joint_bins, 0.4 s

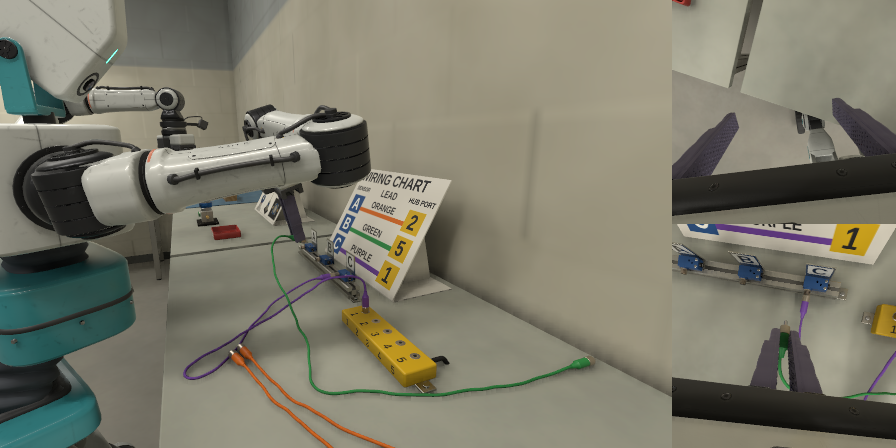R joints 101 46 -85 116 -95 91 96, 469 -171 150, 32 2 -95, -41 -90 -16, 12. L joints -41 133 57 102 122 -90 45, 428 258 217, 0 0 -100, 0 -100 0, 128. Torso joints 330. Base. Camera -101 -761 363, 75 62 -23, 63 -77 -2

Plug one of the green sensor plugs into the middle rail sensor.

111 80 100 116 48 118 184 0 128 128 128 128 128 128 128 255 128 128 128 128
